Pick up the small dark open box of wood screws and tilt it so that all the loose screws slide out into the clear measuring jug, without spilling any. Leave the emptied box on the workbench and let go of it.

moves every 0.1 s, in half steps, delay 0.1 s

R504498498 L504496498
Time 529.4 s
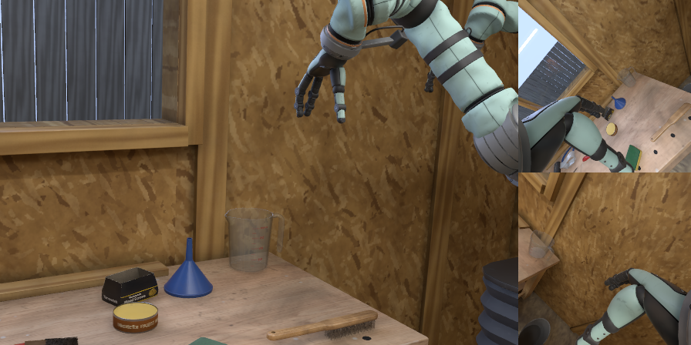C511 R613518641498600499450500587081t513490603i518589604m503589605e696483645 L528525515498600500551501414080t513510603i518411604m503411605e571476555

R504502498 L504500498
R504510500e501508497 L503510501e495516504
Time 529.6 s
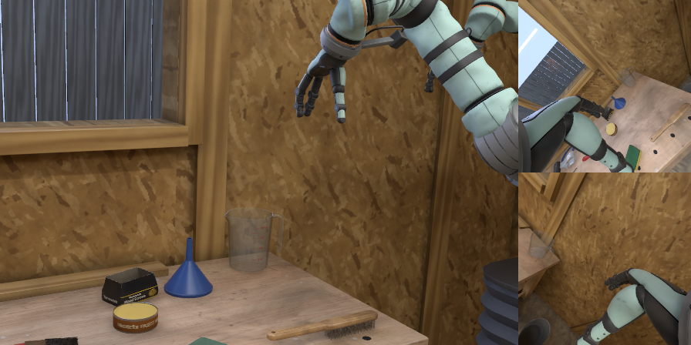C511 R613518641499600499450500587081t513490603i518589604m503589605e696483645 L528525515498600499552501414080t513510603i518411604m503411605e571476555

R503522501e502516495 L503520501e494530507
R501534502e499530498 L503532501e494540505
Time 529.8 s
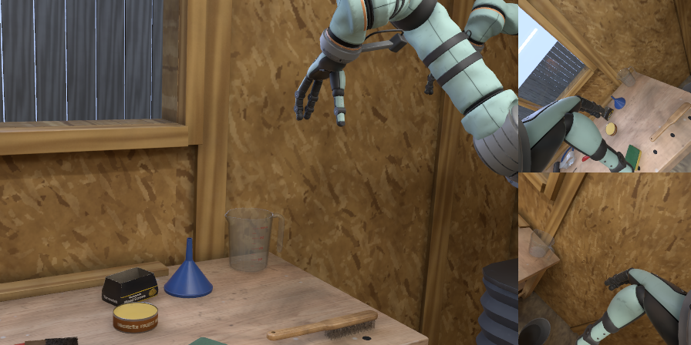C511 R613520641498600499450500587081t513490603i518589604m503589605e696483645 L528528516498600499551501414080t513510603i518411604m503411605e570477556

R503540501e498536501 L503540501e492544506
R503550501e500540504 L503550501e490548507
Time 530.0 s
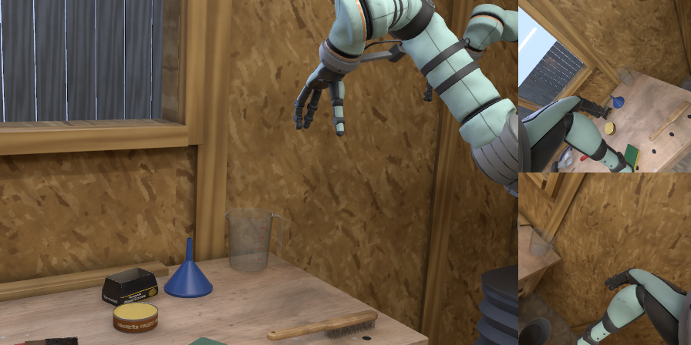C511 R613525642499600499450501587081t513490603i518589604m503589605e696486645 L528532516498600499551501414080t513510603i518411604m503411605e569481556

R503546501e498538505 L503544501500500500500e492546506
R504538498e497536503 L504536498e494542505
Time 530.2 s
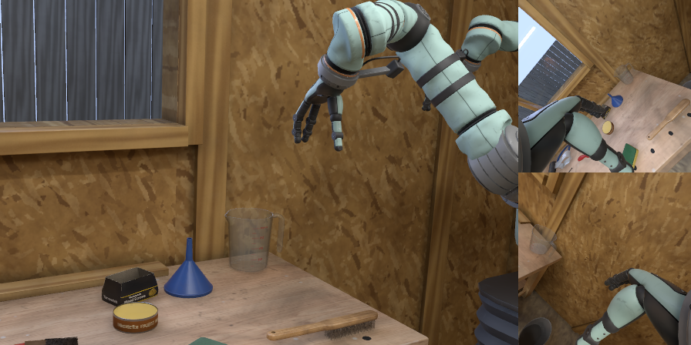C511 R613531642499600499450500587081t513490603i518589604m503589605e696491645 L527538516498600499551501414080t513510603i518411604m503411605e568487557

R504534498e498536505 L504534498e495540504
R504536498e496538506 L504536498e494542505
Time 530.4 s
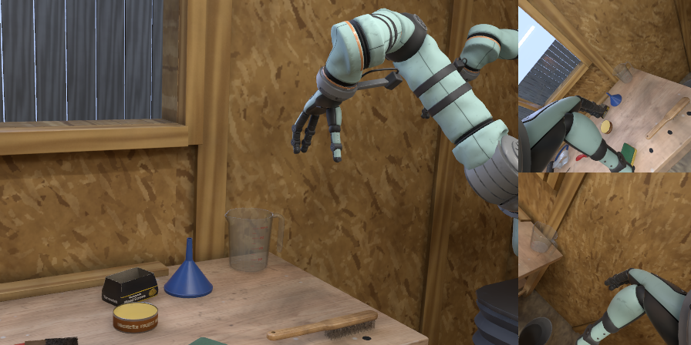C511 R613535642499600499450500587081t513490603i518589604m503589605e696495646 L527542516498600499552500414080t513510603i518411604m503411605e567491557

R504538500497500499500e497540508 L504538500e494542505
R504540500e495540509 L503540501e494542505
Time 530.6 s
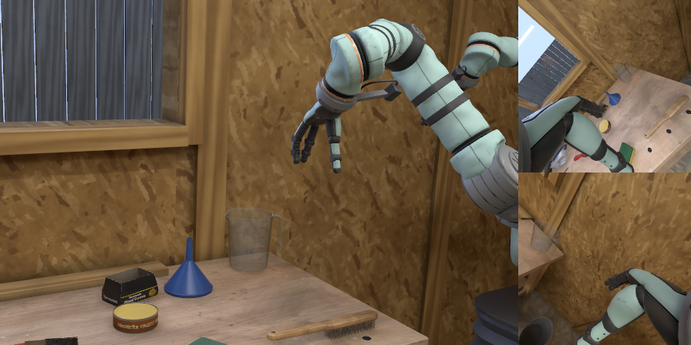C511 R613540642499600498450501587081t513490603i518589604m503589605e696499647 L527547516498600499551501414080t513510603i518411604m503411605e567496558

R503536501500500500500e494538507 L502536499e494540505
R502536499e494538507 L504534498e494540505
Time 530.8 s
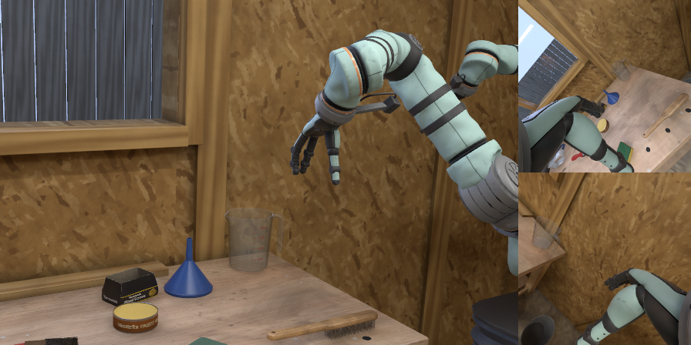C511 R613545642499600498450502587081t513490603i518589604m503589605e696504648 L527552516498600499552501414080t513510603i518411604m503411605e566500558

R504536498e495538509 L504534498e494540505
R505536498e495538509 L504534498e494540505
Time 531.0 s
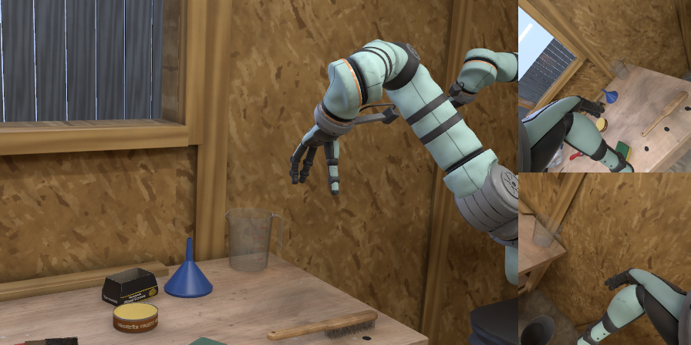C511 R613549642499600498450501587081t513490603i518589604m503589605e695508648 L527556516498600499552500414080t513510603i518411604m503411605e565505558

R505536498e495538509 L504536498e494540505
R504536498e495540509 L504536498e494540505
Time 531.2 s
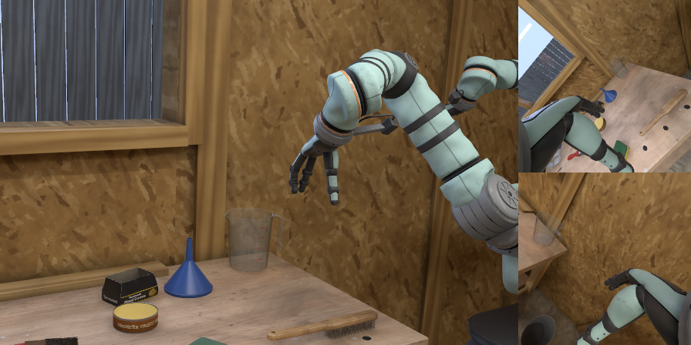C511 R613553642499600498450501587081t513490603i518589604m503589605e695512649 L527560516498600499551501414080t513510603i518411604m503411605e565509559

R504534498e495540509 L504536498e494542505
R504534498e494540507 L505534498e494542505
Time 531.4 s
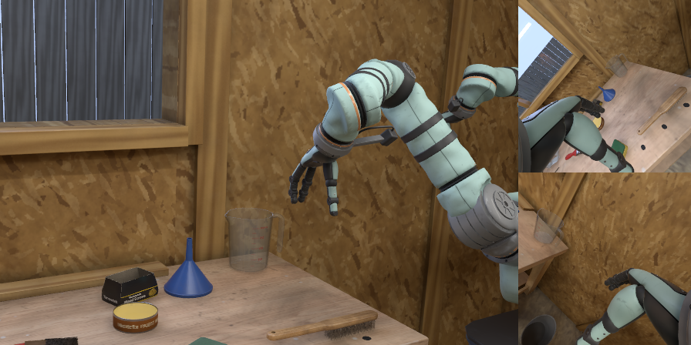C511 R613557642499600498450501587081t513490603i518589604m503589605e695516650 L527565516498600499552500414080t513510603i518411604m503411605e564513559

R505528496e495538504 L505528498e496538502
R506516495e498530501 L505518496e500530500
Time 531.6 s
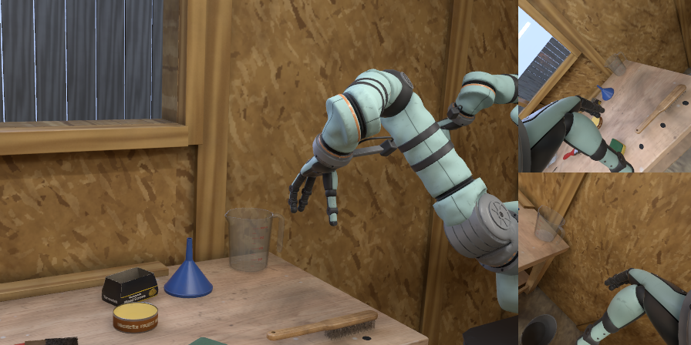C511 R613561642499600498450501587081t513490603i518589604m503589605e694521651 L528569516498600499551501414080t513510603i518411604m503411605e563518559

R506502495503500501500 L506506495
L506498495
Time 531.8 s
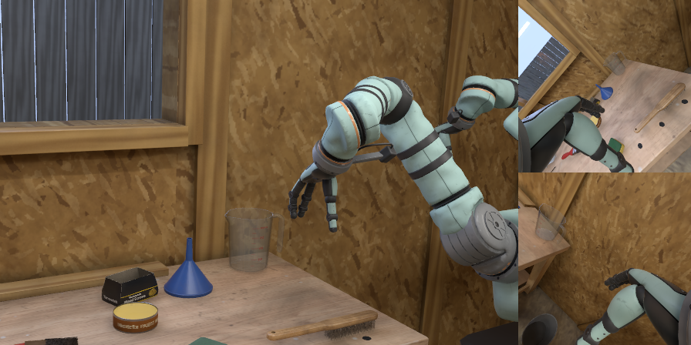C511 R613563642499600498450501587081t513490603i518589604m503589605e694524651 L527570516498600499551500414080t513510603i518411604m503411605e564521559

hold
hold
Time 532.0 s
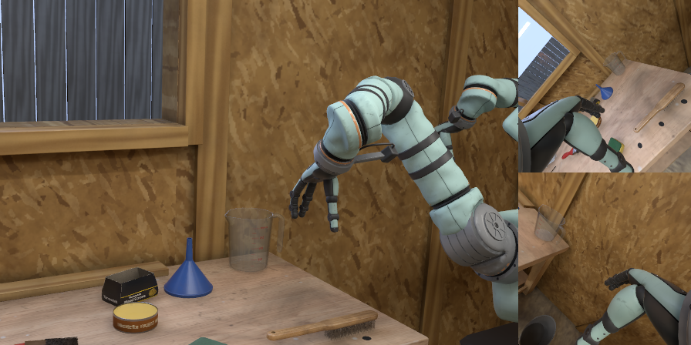C511 R614562641498600499450500587081t513490603i518589604m503589605e695524650 L528570515498600499551501414080t513510603i518411604m503411605e564521558

hold
hold
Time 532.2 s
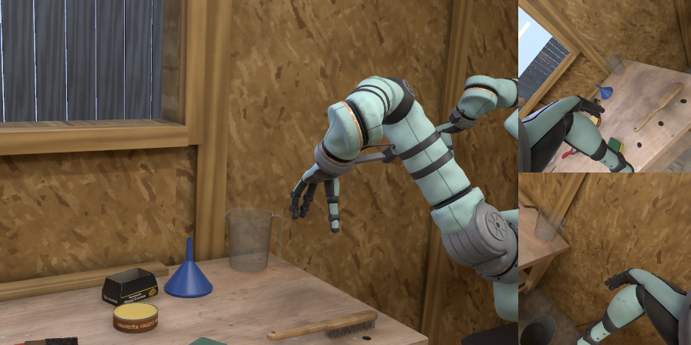C511 R614562641498600499450500587081t513490603i518589604m503589605e694524651 L528570515498600499551501414080t513510603i518411604m503411605e564521558

Lt500502500i500497499m500499500
Lt500508496i500490495m500494497
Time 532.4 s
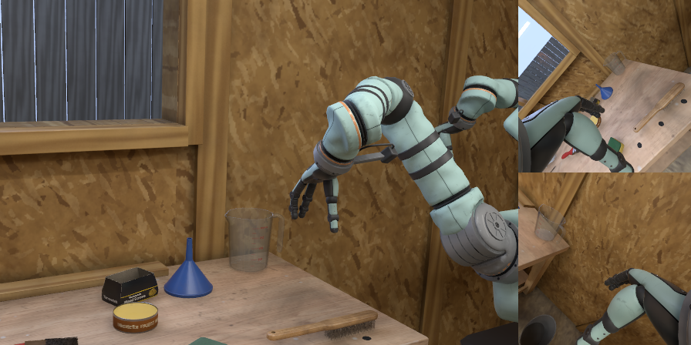C511 R613563641499600499450500587081t513490603i518589604m503589605e694524651 L528570515498600499551500414080t513510603i518411604m503411605e564521558

Lt499514492i500482489m500489494
Lt500516489i500484489m500483489
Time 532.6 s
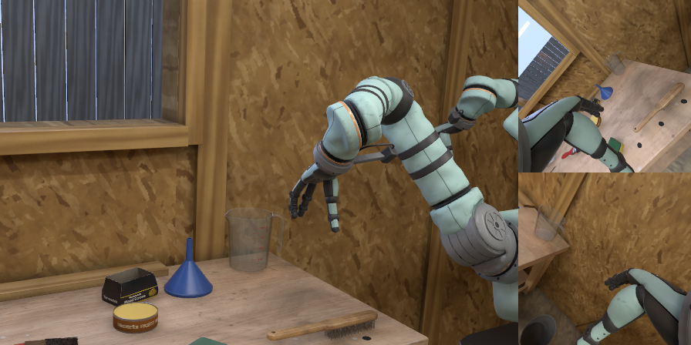C511 R613563641499600499450500587081t513490603i518589604m503589605e694524651 L528570515498600499551500414080t512515601i518406602m503407604e564521558

Lt500513490i500487490m500488491
Lt500508492i500491492m500491492
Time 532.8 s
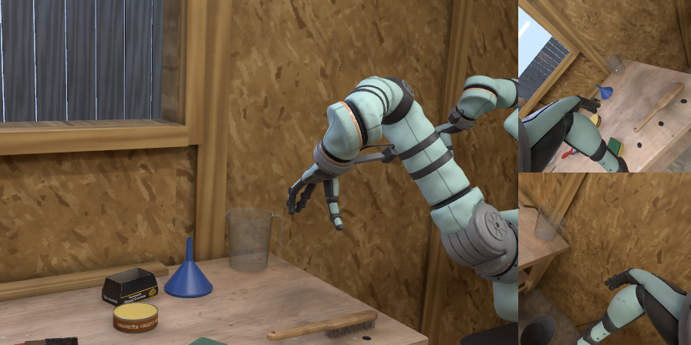C511 R614563641498600499450500587081t513490603i518589604m503589605e694524651 L528570515498600499551501414080t512525594i518396597m503397597e564521558

Lt499504496i500494494m500494495
Lt500502498i500496495m500496497
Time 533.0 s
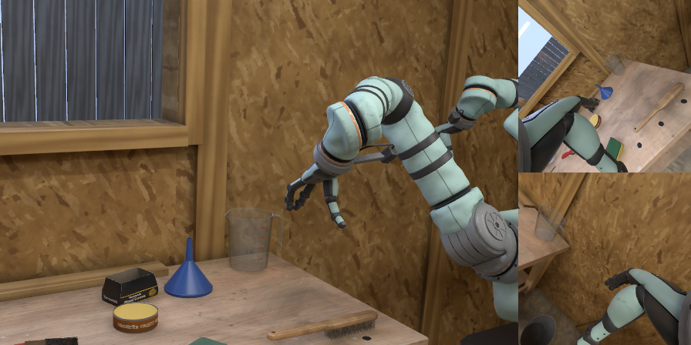C511 R613563641499600499450500587081t513490603i518589604m503589605e694524651 L528570515498600499551500414080t512530590i518392594m503392593e564521558

Li500496495
Lt501500501i500501499m500501501
L498496505501500502500t501494506i500512507m500507506
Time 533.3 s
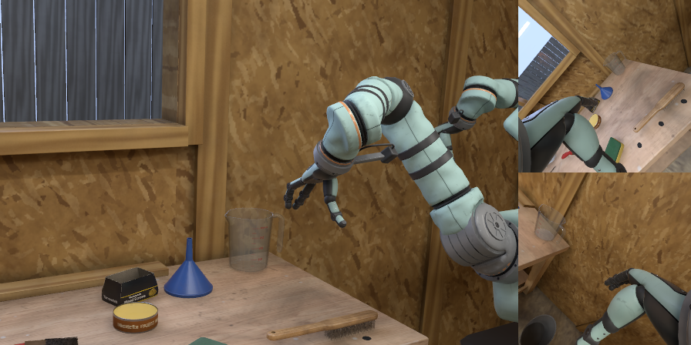C511 R613563641499600499450500587081t513490603i518589604m503589605e694524651 L528570515498600499551500414080t512531589i517391593m503390591e564521558

L489496514499498503500t500489509i500511506m500512509
L474500529500496504500t500489508i501507503m500511508
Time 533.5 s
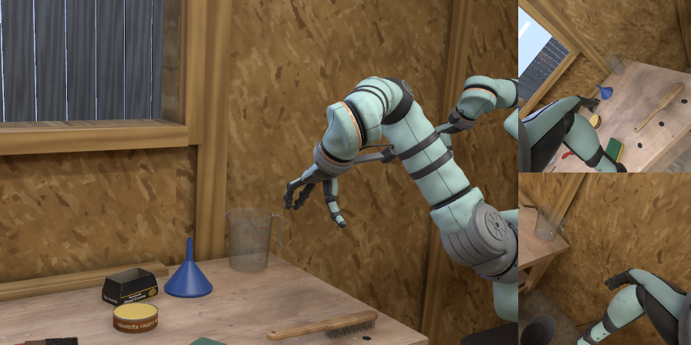C511 R614563641498600499450500587081t513490603i518589604m503589605e694524651 L527570516497600500551501414080t513530591i517396597m503391593e564521559

R503498501 L457504546499494507500i501500499m500506504
L444506560500494509500t500498501i500501499m500501499
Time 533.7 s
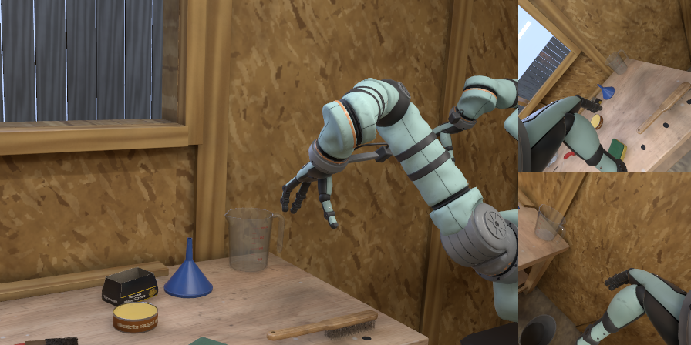C511 R614563641498600499450500587081t513490603i518589604m503589605e694524651 L524570519496600499553501415080t513522597i517405602m503400599e562523562

L435510569500494511500t500507495i500497498m500501501
L431512571499494512500t500502499m500501501
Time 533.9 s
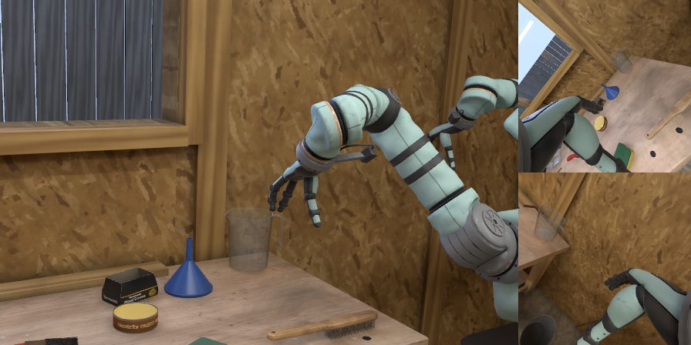C511 R614563641498600499450500587081t513490603i518589604m503589605e694524651 L520571524494600498554502416080t513519599i518406602m503401600e559528568

L431512571499492512500t500496502i500498498m500499500
L434514572500492511500t500499500i500494496m500501500
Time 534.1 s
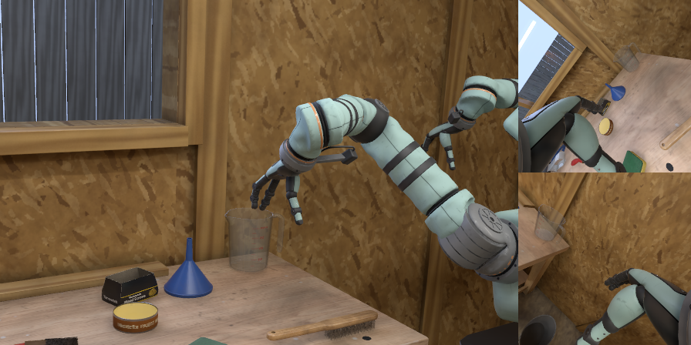C511 R613563642498600499450500587081t513490603i518589604m503589605e694524651 L510573533490599498557504418080t513524596i517406602m503402600e556535575

L435518571500494511500t500497501e481574555
L435520569500494511500i501494496e482578548
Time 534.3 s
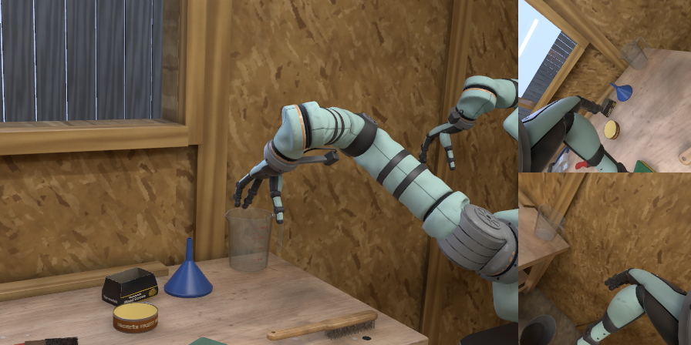C511 R613563641498600499450500587081t513490603i518589604m503589605e694524651 L502575542486599497559506419080t513520598i517407602m503401600e553543582

L435520569501494513500t501498501i501496497
L434522567500494511500t500499500e481592535
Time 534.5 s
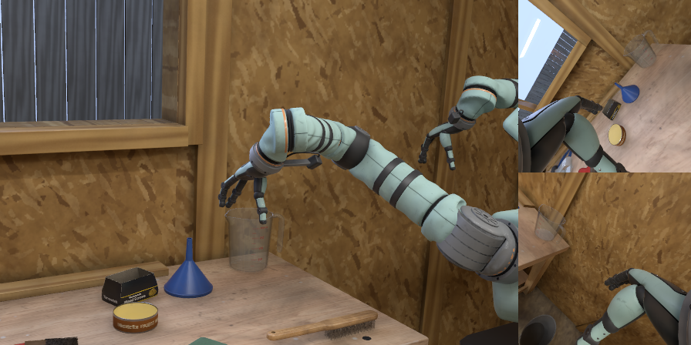C511 R613563641498600499450500587081t513490603i518589604m503589605e694524651 L497577547484599496560507420080t513520598i517404601m503402600e551551587

L432522564500494511500e482588523
L431518566499492512500e481598515
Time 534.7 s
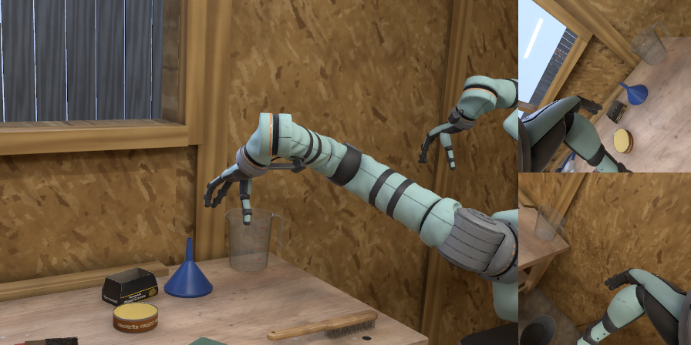C511 R613563641498600499450500587081t513490603i518589604m503589605e694524651 L487580557480598496562509422080t513518599i518404601m503403600e549560590

L431518571499492513500t500501500e481600506
L432526572501494513500
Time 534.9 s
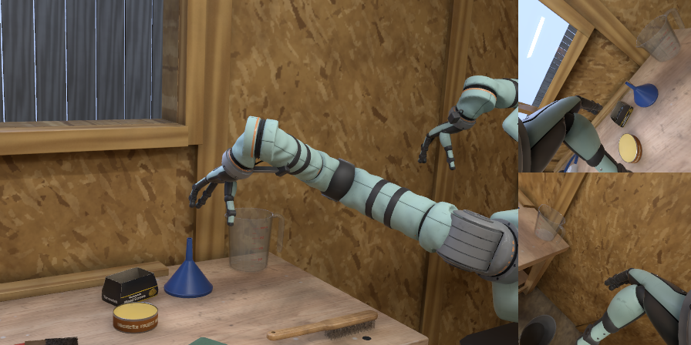C511 R613562641498600499450500587081t513490603i518589604m503589605e695524651 L479583564477597494564511424080t513518599i518404601m503403600e547570592

L432530572501494513500
L433532570501494513500
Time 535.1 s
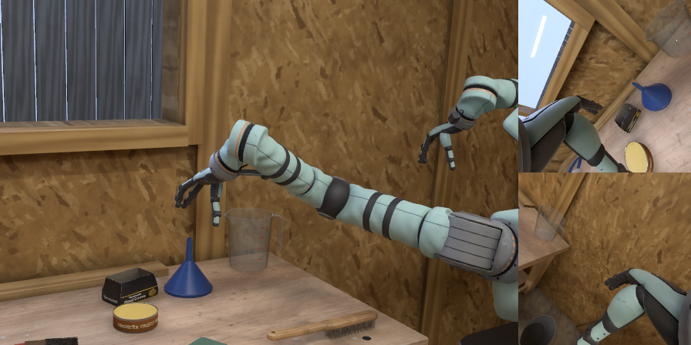C511 R614563641498600499450500587081t513490603i518589604m503589605e695524651 L471586572473596494566513426080t513519599i518404601m503403600e545580592

L435534565501492513500
L438534561499492513500
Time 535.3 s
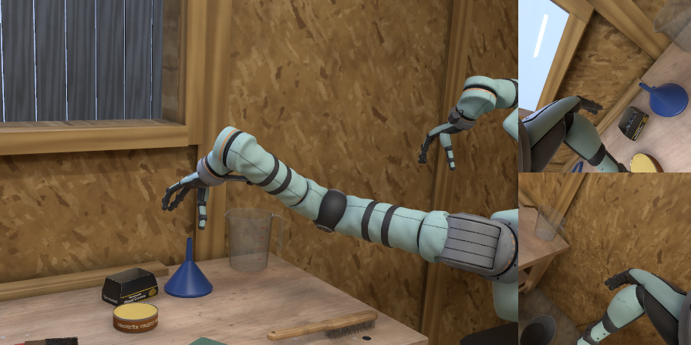C511 R613563641498600499450500587081t513490603i518589604m503589605e695524651 L463590580470595493567515427080t513519599i518404601m503403600e544585591

L440534562500492515500
L442542561498492516500
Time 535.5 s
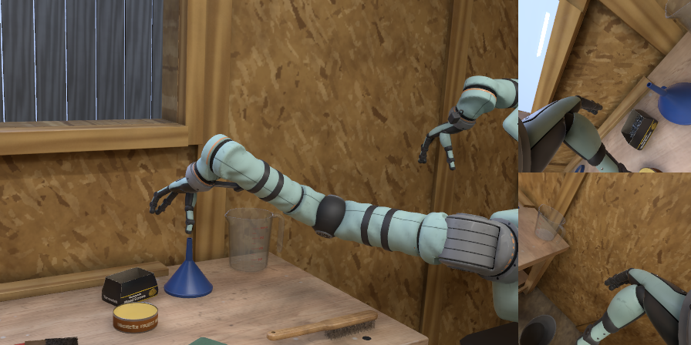C511 R613563641498600499450500587081t513490603i518589604m503589605e695524651 L456594587467594491568517429080t513519599i518404601m503403600e544588591

L442550557498490516500
L444560545499490518500
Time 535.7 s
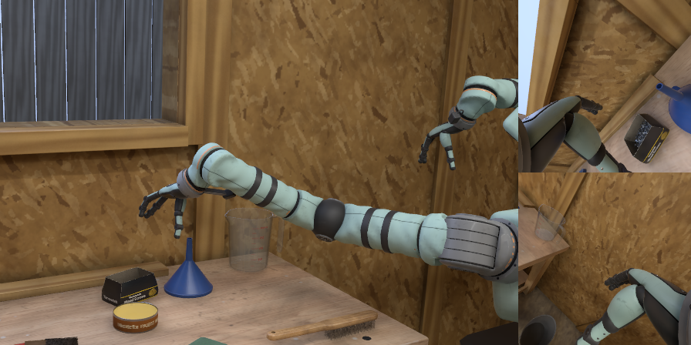C511 R614563641498600499450500587081t513490603i518589604m503589605e695524651 L449599594463592490570520431080t513519599i518404601m503403600e544590591

L447570533500490520500
L462562517501490517500
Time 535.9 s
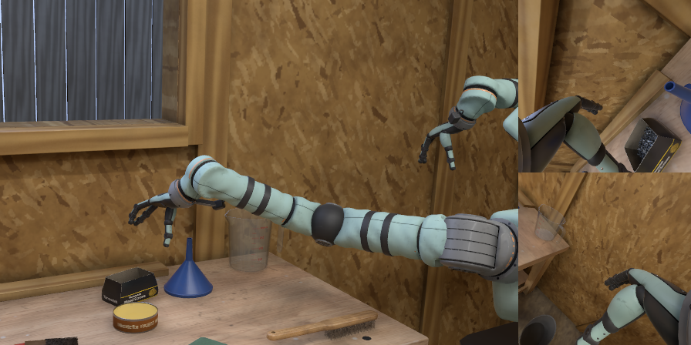C511 R613563641498600499450500587081t513490603i518589604m503589605e695524651 L442606599459590488571524434080t513519599i518404601m503403600e543593589

L480544505499492513500
L494522501
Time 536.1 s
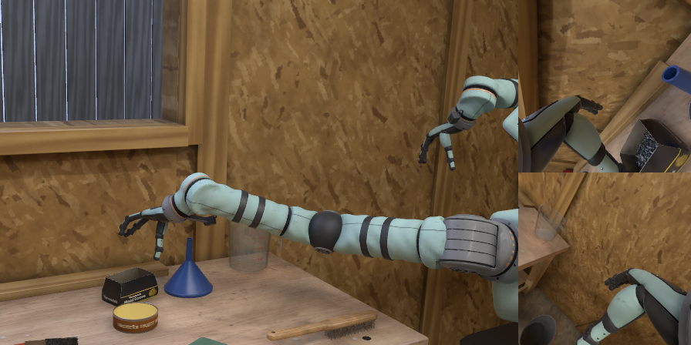C511 R613563641499600499450500587081t513490603i518589604m503589605e695524651 L437614601454588486572528437080t513519599i518404601m503403600e543596588

hold
hold
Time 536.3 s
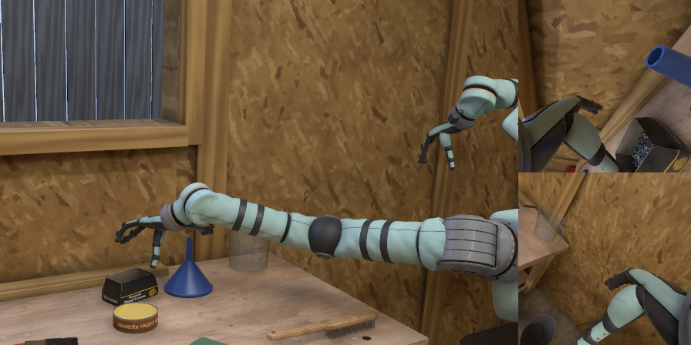C511 R613563641499600499450500587081t513490603i518589604m503589605e695524651 L436617601452587485573529438080t513519599i518404601m503403600e543599588

L504496498
hold
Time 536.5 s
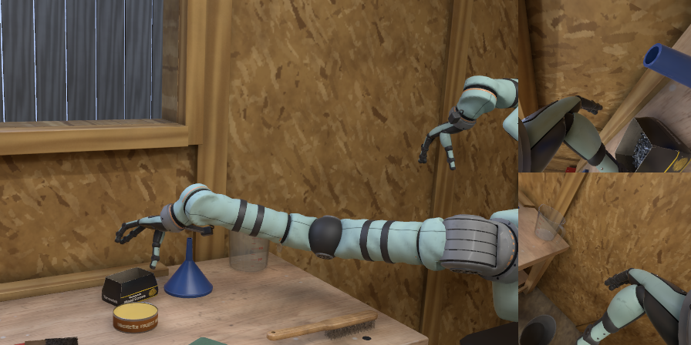C511 R614563641498600499450500587081t513490603i518589604m503589605e695524651 L436617601452586485573530438080t513519599i518404601m503403600e543599588

hold
L504494500
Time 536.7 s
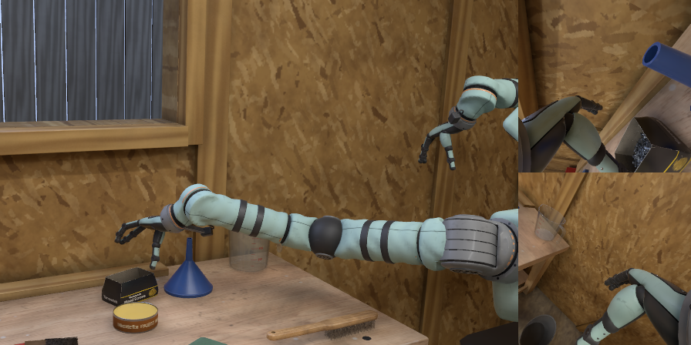C511 R613563641499600499450500587081t513490603i518589604m503589605e695524651 L436618601452586485573530438080t513519599i518404601m503403600e543599588

L508490499
hold
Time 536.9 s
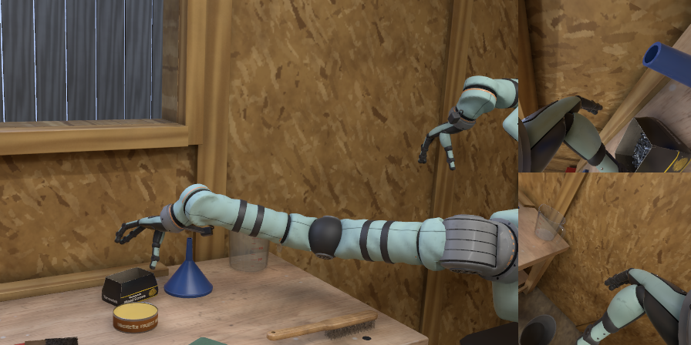C511 R613563641499600499450500587081t513490603i518589604m503589605e695524651 L436617601452586485573530438080t513519599i518404601m503403600e543599588

hold
hold
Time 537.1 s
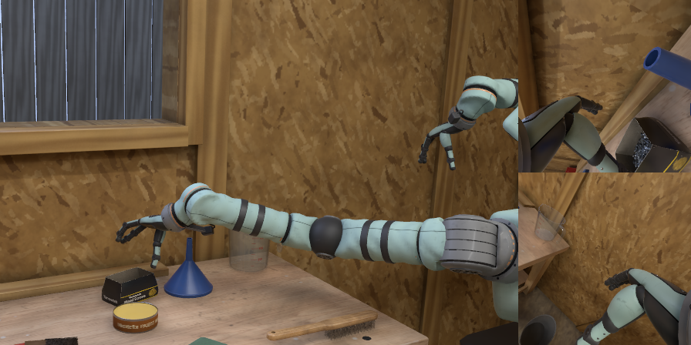C511 R614563641499600499450500587081t513490603i518589604m503589605e695524651 L436617601452586485572530438080t513519599i518404601m503403600e543599589

L500504496
L499516494
